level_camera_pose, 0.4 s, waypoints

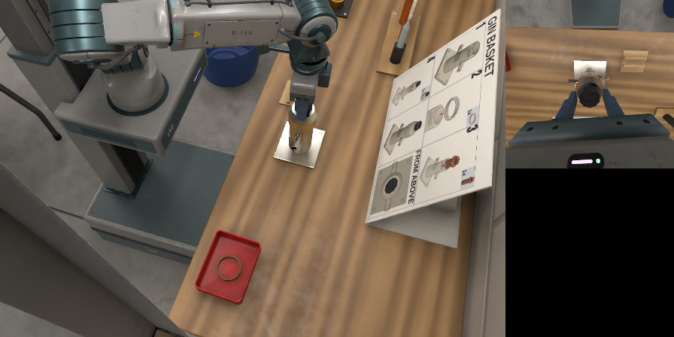R 77 728 567, 0 100 0, 21 0 98, 48. Camera 889, -4 87 49, 100 4 0
R519682392500600500521500598048

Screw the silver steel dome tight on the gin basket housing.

R519682392500600500511500599000
